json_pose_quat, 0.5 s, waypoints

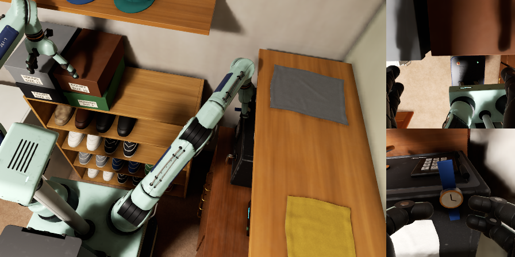R 624 -646 323, 3 -32 -95, 99 -12 8, 47, tips 0 -36 158, 15 34 160, -15 34 160. L 490 224 513, 0 0 -100, 0 -100 0, 152, tips 0 92 177, 15 -91 178, -15 -91 178. Camera -247 -434 1398, 54 3 -84, 16 -98 7
{"right": {"position": [0.624, -0.646, 0.323], "rotation": [0.135, 0.744, 0.648, -0.095], "gripper": 0.047, "thumb": [0.000, -0.036, 0.158], "index": [0.015, 0.034, 0.160], "middle": [-0.015, 0.034, 0.160]}, "left": {"position": [0.490, 0.224, 0.513], "rotation": [0.001, 1.000, 0.001, 0.000], "gripper": 0.152, "thumb": [0.000, 0.092, 0.177], "index": [0.015, -0.091, 0.178], "middle": [-0.015, -0.091, 0.178]}}

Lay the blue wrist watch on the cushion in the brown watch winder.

{"right": {"position": [0.625, -0.645, 0.311], "rotation": [0.090, 0.680, 0.722, -0.091], "thumb": [0.000, -0.035, 0.158], "index": [0.015, 0.034, 0.159], "middle": [-0.015, 0.033, 0.160]}}
